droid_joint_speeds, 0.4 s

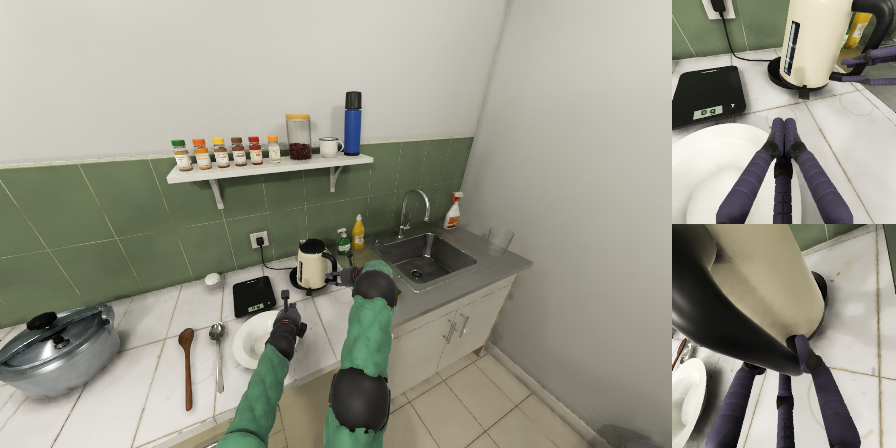R joints 84 20 14 76 76 56 60, 295 -819 95, 85 -22 -48, -26 -97 0, 33. L joints -66 49 65 14 126 -5 77, 362 -597 117, 37 -85 -37, -72 -52 47, 2. Torso joints 177. Camera 3 -90 768, 31 -84 -46, -94 -35 0

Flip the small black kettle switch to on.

[-0.05, 0.24, -0.12, -0.29, -0.11, 0.00, 0.21, 1.00, 0.00, 0.00, -0.01, 0.00, 0.00, 0.00, 0.00, 1.00, 0.000]
